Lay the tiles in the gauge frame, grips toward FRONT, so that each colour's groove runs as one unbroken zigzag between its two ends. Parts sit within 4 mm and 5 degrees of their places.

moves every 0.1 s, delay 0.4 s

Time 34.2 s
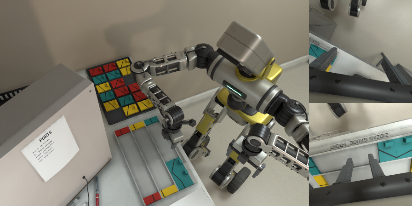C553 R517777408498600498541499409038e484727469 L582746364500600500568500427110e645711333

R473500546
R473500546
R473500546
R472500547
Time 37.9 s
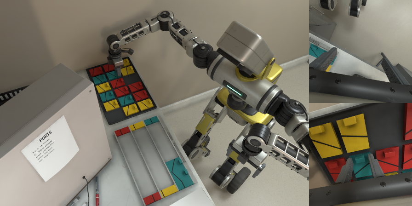C553 R449788525500600499541500409038e515718550 L582746364500600500568500427110e645711333

hold
hold
hold
hold
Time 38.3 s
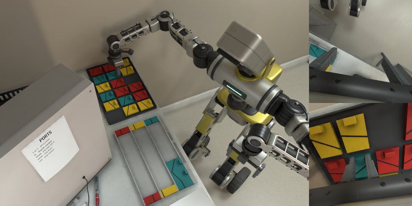C553 R449788525500600499541500409021e515718550 L582746364500600500568500427110e645711333

R500493500
R501487498
R506482490
R513482480
R520486468500500501500
R524492458499500501500
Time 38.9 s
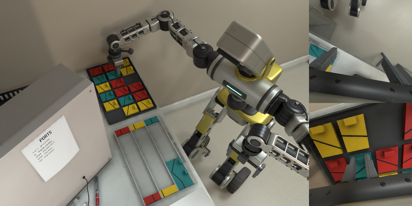C553 R449786525500600499541500409021e515718550 L582746364500600500568500427110e645711333

R526497454499500501500e499503500
R527499454499500501500
R527500455499500501500
R528501455
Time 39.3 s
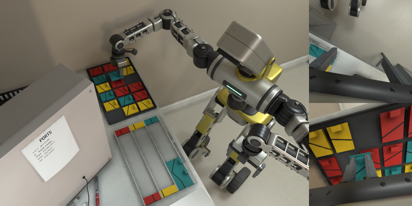C553 R455780514498600499541500409021e517717551 L582746364500600500568500427110e645711333

R527500455499500501500
R527500455
R526500455499500501500
R525500455499500501500
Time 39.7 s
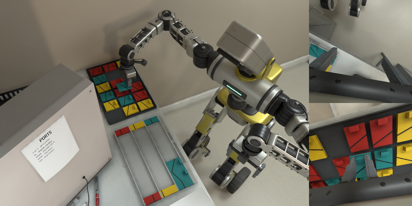C553 R467779494496600499540500409021e516718550 L582746364500600500568500427110e645711333

R526499455499500501500
R526499454499500501500
R527499454499500501500
R527500454499500501500
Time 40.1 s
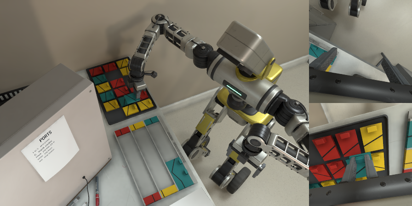C553 R479779474494600498540500409021e507719544 L582746364500600500568500427110e645711333

R527500455499500501500e474507453
R528500455499500501500e477504447
R528500455499500501500e481504444
R526501455499500501500e486506442
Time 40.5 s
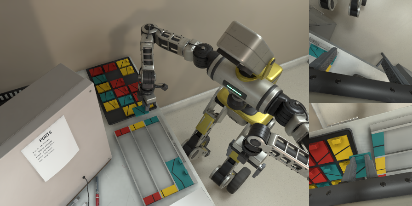C553 R491779453492600497540500409021e495723530 L582746364500600500568500427110e645711333

R526500455499500501500e490505443
R526499455499500501500
R527499455499500501500
R527500456499500501500
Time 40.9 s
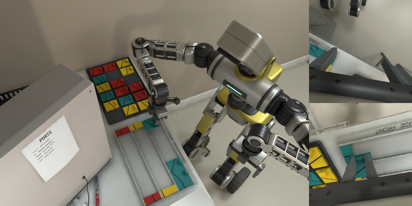C553 R503779433491599496540500409021e484726507 L582746364500600500568500427110e645710333

R523502462499500501500
R518504470
R512505480
R507505488
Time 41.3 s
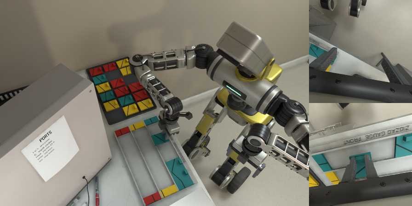C553 R514779413489599495540500408021e482728480 L582746364500600500568500427110e644711333

R503503494499500500500
hold
hold
hold
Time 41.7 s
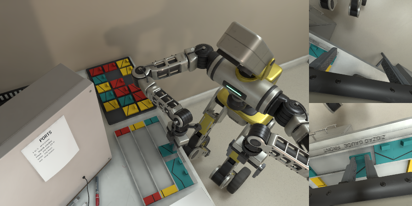C553 R521781402488599495540500408021e486730464 L582746364500600500568500427110e644711333

R500507500500499501500
R500513499499498502500
R500513499
R502510499
R505505498e502499495
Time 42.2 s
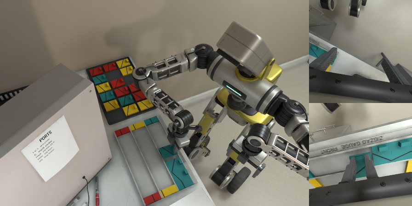C553 R522781401488599494540499408021e486730462 L582746364500600500568500427110e644711333

R508502496501500499500
R506500497502500496500
R503501499502500493500
R502502499502500491500
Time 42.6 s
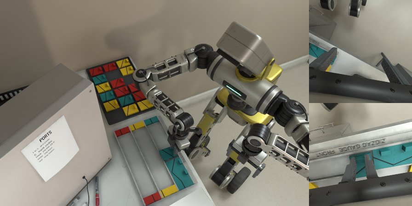C553 R522787400487599493542499409021e487733462 L582746364500600500568500427110e644711333

R502503499503500492500
R501503499502499495500
R501502500
hold
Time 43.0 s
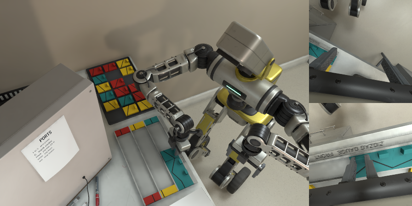C553 R523787399491599496541500409021e487733461 L582746364500600500568500427110e644711333

hold
R501502500500500499517
hold
R500501500
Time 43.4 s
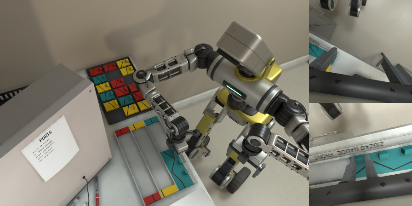C553 R523788399498600499541500409021e487734462 L582746364500600500568500427110e644711333

hold
hold
hold
R500493500
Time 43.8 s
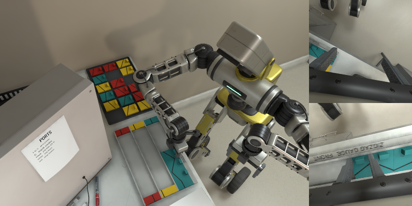C553 R524788399499600499541499409038e487734462 L582746364500600500568500427110e645711333

R499486501
R495480508
R490477516
R481482528
R473491538
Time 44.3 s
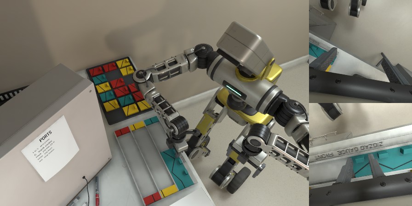C553 R523786399499600499541499409038e487734462 L582746364500600500568500427110e644711333

R470497544
R471500545e496494556
R471500544
R470500543
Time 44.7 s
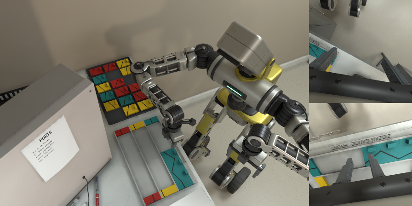C553 R517778409499600498541499409038e484730470 L582746364500600500568500427110e644711333

R469500543
R470500543
R471500543501501499500
R471500544
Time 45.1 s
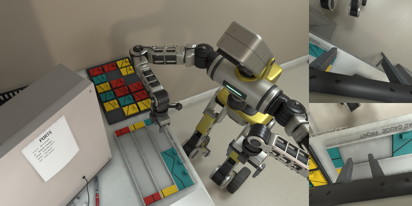C553 R504778428499600498541499409038e482727495 L582746364500600500568500427110e645711333

R470500544
R469500543
R469500543
R471501543
